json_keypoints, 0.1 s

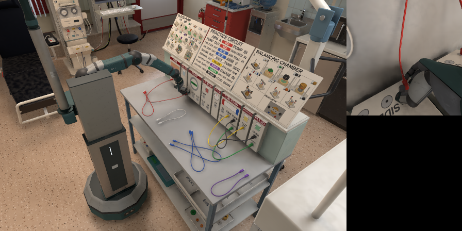R -39 -740 910, -58 -57 -58, 71 0 -71, 7, tips 18 31 107, 18 61 108, 6 44 74. Base. Camera -1289 194 1978, 65 -41 -64, -53 -85 0
{"arm": {"points": [31.1, -671.6, 980.0, -48.1, -740.0, 919.6, -29.2, -740.0, 900.8], "thumb": [17.6, 30.7, 106.8], "index": [17.9, 61.2, 108.1], "middle": [6.1, 43.6, 74.0]}, "base": [0.0, 0.0, 0.000]}

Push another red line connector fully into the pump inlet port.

{"arm": {"points": [31.1, -671.7, 980.0, -46.6, -740.0, 918.2, -30.7, -740.0, 902.4], "thumb": [17.6, 33.7, 106.8], "index": [18.9, 56.2, 108.1], "middle": [6.1, 43.7, 73.8]}}
